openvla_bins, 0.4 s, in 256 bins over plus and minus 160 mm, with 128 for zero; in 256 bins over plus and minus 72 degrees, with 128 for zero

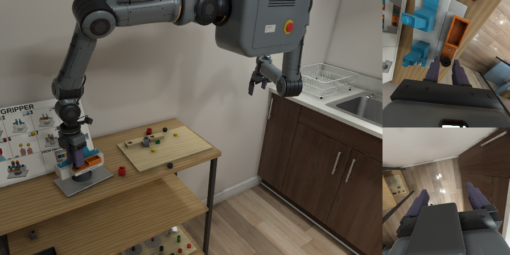R 397 -228 1775, -1 70 72, 83 -40 39, 94. L -430 125 1099, -5 88 47, 81 31 -50, 32. Base. Camera 775, 4 -88 -47

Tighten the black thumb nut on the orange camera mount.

128 128 128 128 128 128 255 127 127 127 131 63 93 87 128 128 128
